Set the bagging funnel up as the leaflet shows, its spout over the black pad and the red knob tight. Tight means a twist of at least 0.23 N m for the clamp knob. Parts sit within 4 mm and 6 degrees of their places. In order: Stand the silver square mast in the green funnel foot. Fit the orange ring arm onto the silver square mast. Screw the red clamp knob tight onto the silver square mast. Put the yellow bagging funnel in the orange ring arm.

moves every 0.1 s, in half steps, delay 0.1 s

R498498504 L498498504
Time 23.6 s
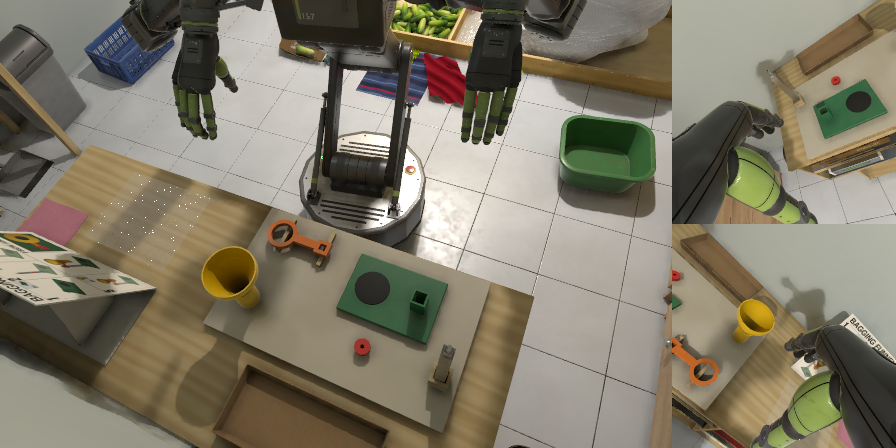C558 R427649406500600500472500404096t515488623i521606624m504606625r487607622l472604602e384642468 L540645388499600501528499596096t515512623i521394624m504394625r487393622l472396602e587648450

B502502499
B506508497
B513517495
B519526492
B525533489
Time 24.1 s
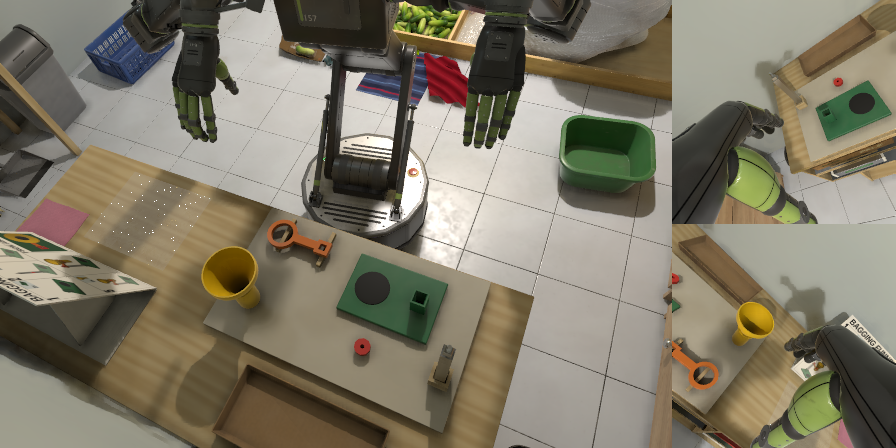C558 R429649403500600500471500404096t515488623i521606624m504606625r487607622l472604602e386642465 L541645383500600501529500596096t515512623i521394624m504394625r487393622l472396602e589648445

B530539487
B535545485
B538549484
L499496502 B540552482
B541553482
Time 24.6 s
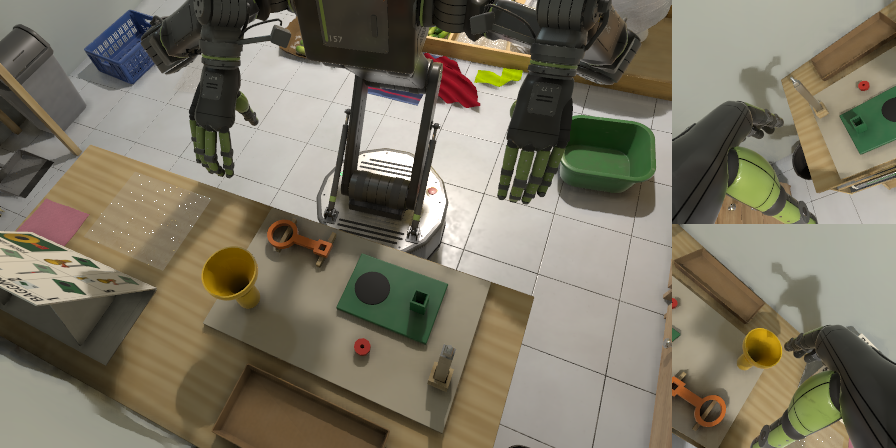C558 R441649378500600501465501406096t515488623i521606624m504606625r487607622l472604602e402642443 L552645352499600501535499594096t515512623i521394624m504394625r487393622l472396602e603648410

B542554482
B541553483
B539551483
B536546484
B532542486
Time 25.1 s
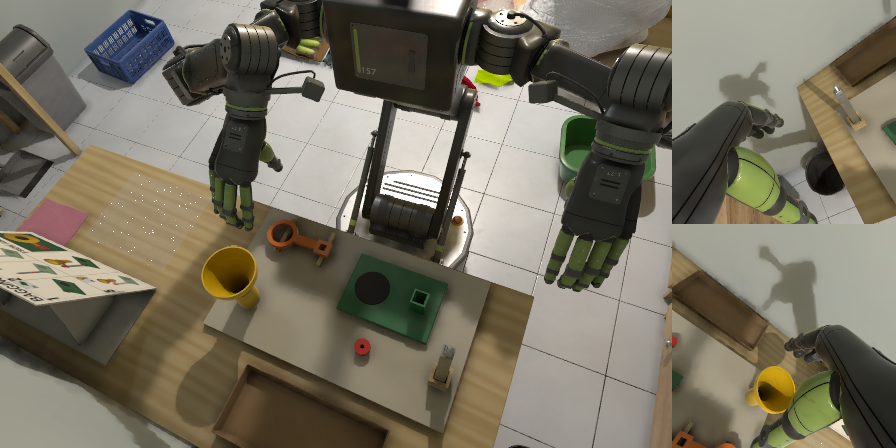C558 R451649354500600501460501409096t515488623i521606624m504606625r487607622l472604602e414642424 L560646322499600501540499592096t515512623i521394624m504394625r487393622l472396602e614648380

B527536488
B522529490
B517521493
B510513496
hold
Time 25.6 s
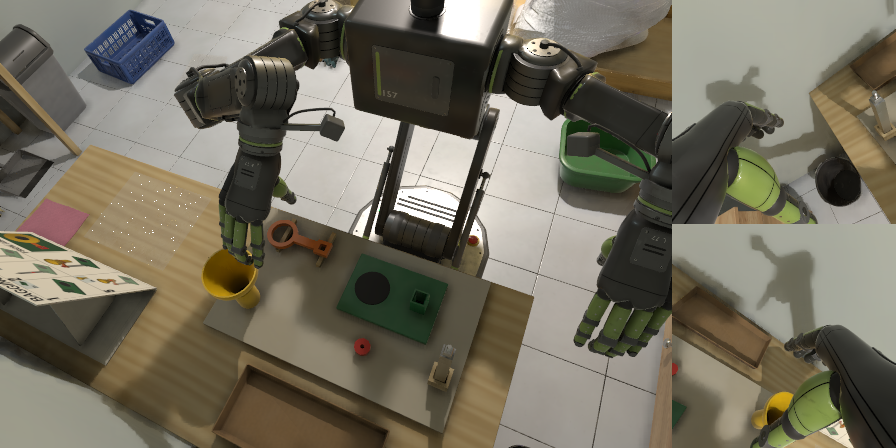C558 R457649339500600501456501410096t515488623i521606624m504606625r487607622l472604602e423642409 L564645303499600501543499590096t515512623i521394624m504394625r487393622l472396602e620648357

hold
hold
hold
hold
hold
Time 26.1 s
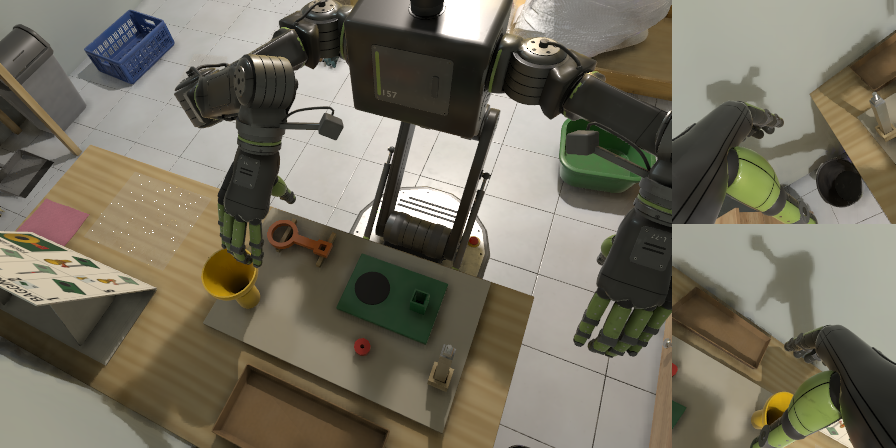C558 R456649340500600500456500410096t515488623i521606624m504606625r487607622l472604602e423642408 L564645303500600501544499590096t515512623i521394624m504394625r487393622l472396602e621648355

hold
hold
hold
hold
hold
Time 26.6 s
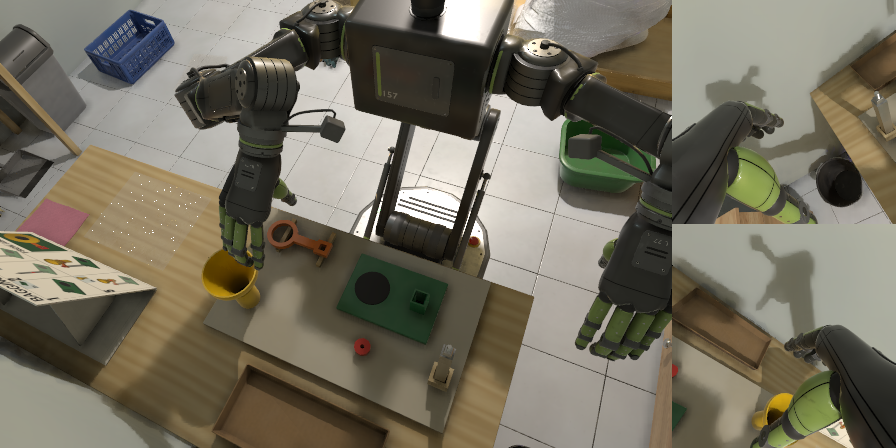C558 R457649339500600501456500410096t515488623i521606624m504606625r487607622l472604602e424642407 L564645303500600501544499590096t515512623i521394624m504394625r487393622l472396602e621648355

Li499500500m500508500r500503501
Li497500500m500530494r500525500l501510505
Li495500500m501553474r501555484l504540505
Li495500500m502552453r502560458l507562484
Lm502532456r503540446l506553457
Lr501514461l503526455
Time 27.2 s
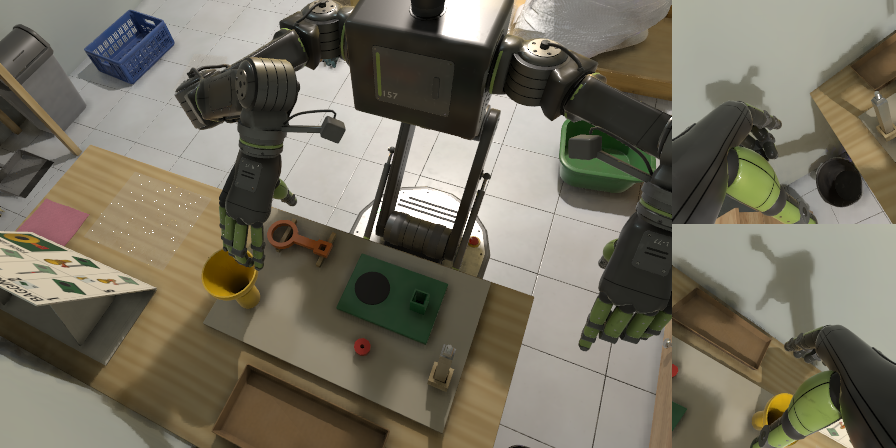C558 R457649339500600501456500410096t515488623i521606624m504606625r487607622l472604602e424642407 L564645302500600501544499590076t515512623i517395624m505446601r488446606l476435607e621648355

Lm501501492r501501483l500503472
Lm500500498r500500495l500500493
Ll501500498
Ll501500498
hold
Ri501500500r500494501l500499500
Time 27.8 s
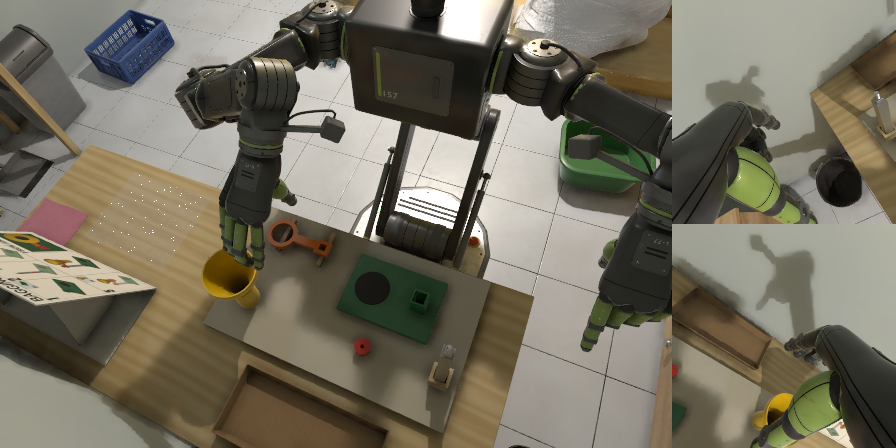C558 R457649339500600501456500410096t515488623i521606624m504606625r487607622l472604602e424642407 L564645302500600501544499590072t515512623i515395624m506456575r490460566l479461561e621648355

Ri502500500m501500500r500467498l502482507 Ll500500499
Rm502500500r502438474l505451500
Ri502500500r502444453l507437475
Rr503467451l505454453
Rr502492471l503482460
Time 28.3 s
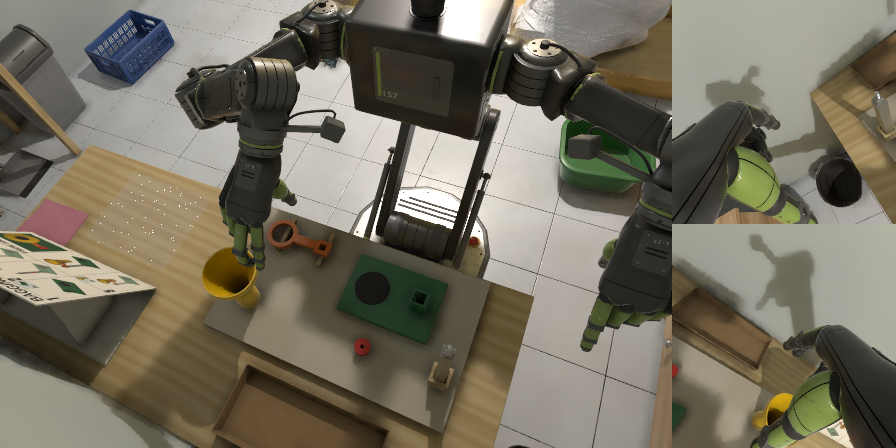C558 R457649339500600501456500410096t515488623i523605624m506606625r490543588l477545593e424642407 L564645302500600501544499590072t515512623i515395624m506456575r490460566l479461560e621648355

Rl500499479
Rl501500496
Rr500501496l501501496
hold
R499504506t500508501i500489501m500492500l500501498 L495500502t500492502i500514502
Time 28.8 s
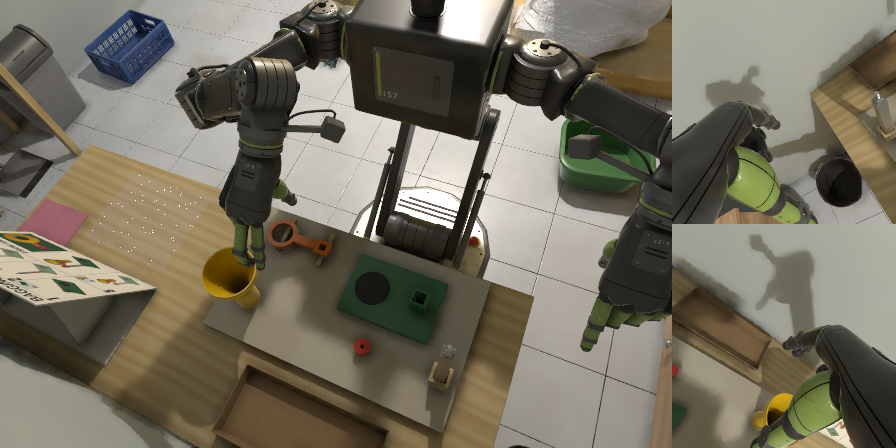C558 R457649339500600501456500410096t515488623i524605624m506606625r490540568l479538561e424642407 L564645302500600501544499590072t515512623i515395624m506456575r490460566l479461560e621648355

R497520516t500512501i500485501m500488500e485502513 L479510501501500503500t500488502i500517502
R493540528t500512501i500486500m500488500e468504529 L461522499504500506500t500488501i500515501
R492562540t500512500i500489500m500488500e453506546 L442534496505500509500t500489500i500511500
R490578548t500513500i500488500m500488500e450510554 L429542495504500511500t500491500i500511500
R491584551t500513500i500487500m500488500e454528549 L423546494505500513500t500489500i500511500
